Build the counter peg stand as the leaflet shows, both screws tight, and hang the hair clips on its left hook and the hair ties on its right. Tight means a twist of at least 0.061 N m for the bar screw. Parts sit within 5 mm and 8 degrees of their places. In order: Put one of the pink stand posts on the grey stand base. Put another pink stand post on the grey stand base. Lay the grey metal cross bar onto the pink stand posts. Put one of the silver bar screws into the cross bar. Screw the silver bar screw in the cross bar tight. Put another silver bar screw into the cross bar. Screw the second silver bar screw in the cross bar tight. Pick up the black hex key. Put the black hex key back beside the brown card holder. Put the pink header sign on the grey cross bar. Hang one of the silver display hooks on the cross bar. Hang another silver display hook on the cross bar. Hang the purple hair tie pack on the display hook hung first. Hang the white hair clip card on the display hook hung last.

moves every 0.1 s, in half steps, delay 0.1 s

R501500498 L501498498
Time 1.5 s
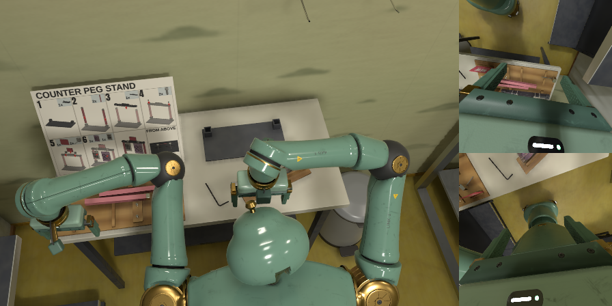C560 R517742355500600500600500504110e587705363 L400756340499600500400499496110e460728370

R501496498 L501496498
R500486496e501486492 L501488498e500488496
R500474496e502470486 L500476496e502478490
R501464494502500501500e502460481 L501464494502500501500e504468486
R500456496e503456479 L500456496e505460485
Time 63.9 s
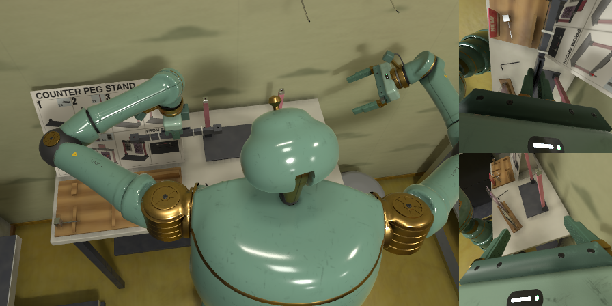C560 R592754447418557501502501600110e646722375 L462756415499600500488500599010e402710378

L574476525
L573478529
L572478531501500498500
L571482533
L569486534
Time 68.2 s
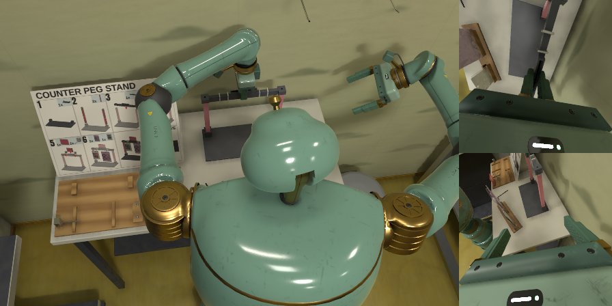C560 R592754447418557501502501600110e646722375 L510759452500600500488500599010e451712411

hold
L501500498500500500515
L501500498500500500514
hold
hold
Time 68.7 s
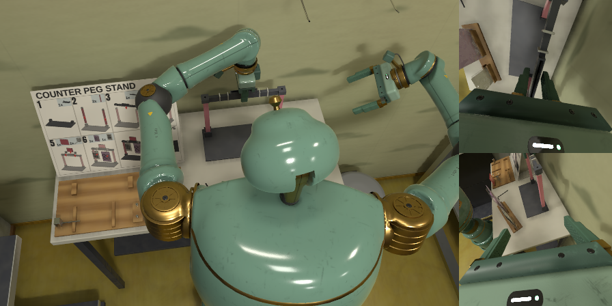C560 R592754447418557501502501600110e646722375 L510759452500600500488500599024e451712411

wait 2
L499486497
L499470497
L499452497
L495444494
L475464471
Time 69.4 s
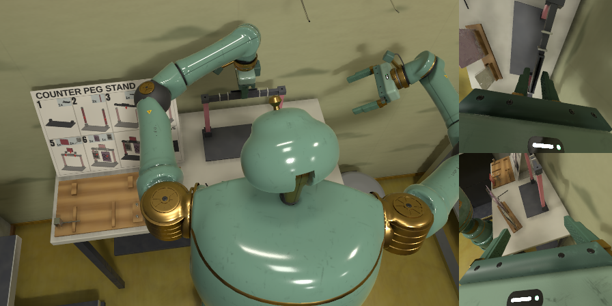C560 R592754447418557501502501600110e646722375 L510753452500600500488500599024e451708411

L455490444
L442504431
L440506431
L439508433
L439510435
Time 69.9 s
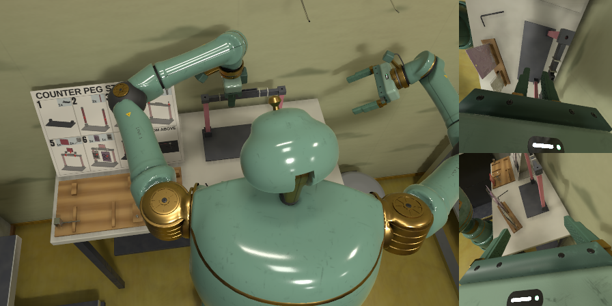C560 R592754447418557501502501600110e646722375 L498749438500600501488499599024e435705406

L434514437
L430520442
L431528447
L433534452
L433540454
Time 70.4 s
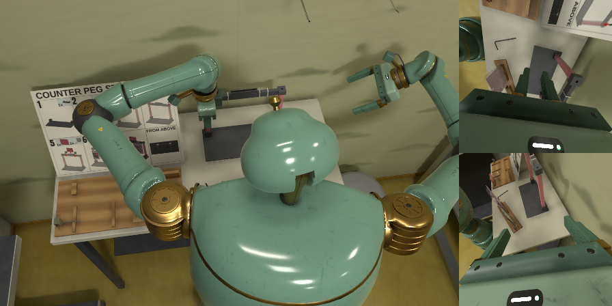C560 R592754447418557501502501600110e646722375 L481754423500600501488499599024e415708394

L434544456
L435546459
L435546459500500500503
L437548459
L439548460500500500495
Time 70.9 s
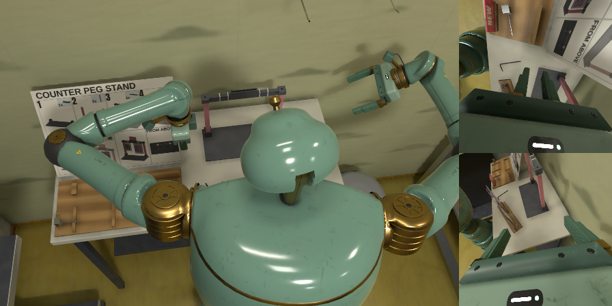C560 R592754447418557501502501600110e646722375 L463766411500600501488499599027e400713376

L439548460
L440548458
L440548456
L442546452500500500497
L443542448
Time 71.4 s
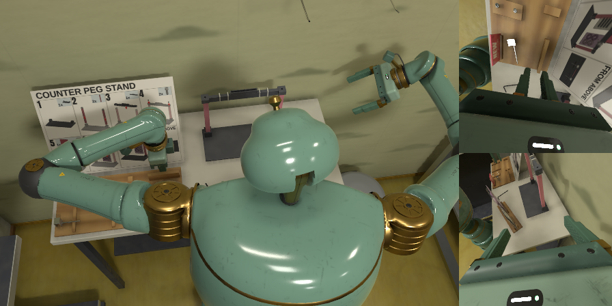C560 R592754447418557501502501600110e646722375 L447780400500600501488499599022e391712356

L444540445
L445538443
L447536441
L455540450
L465544464
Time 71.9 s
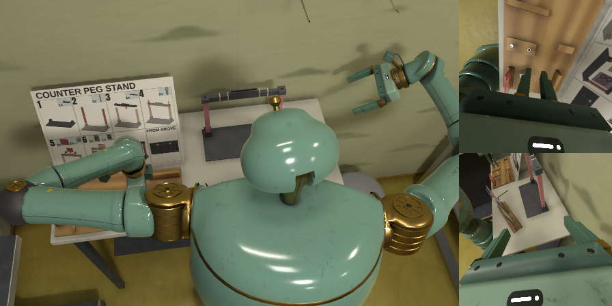C560 R592754447418557501502501600110e646722375 L431791386500600501488499599019e388704338

L477540480
L488530492
L497516497
L501504498
hold
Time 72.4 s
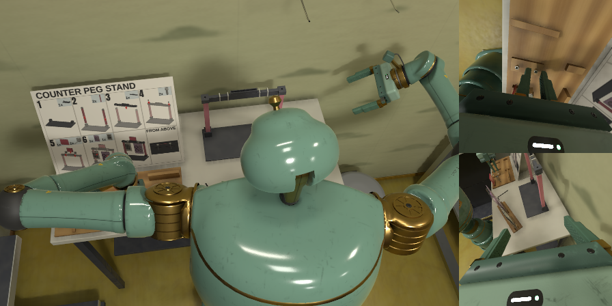C560 R592754447418557501502501600110e646722375 L426800381500600501488499599019e388703336

hold
L500500500
hold
L500502500
L499504502499500502500
L499506502
L500508500
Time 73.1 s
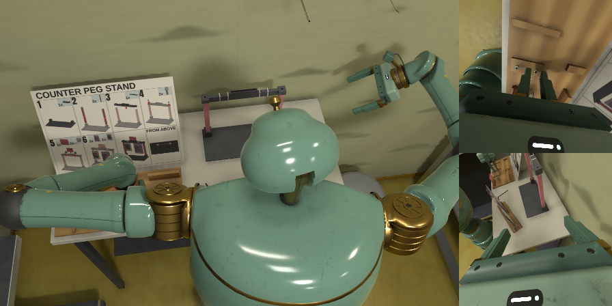C560 R592754447418557501502501600110e646722375 L426801381500600500488500599019e388704336

L500510500
L500508500
L501506498
L501504498
L501504498
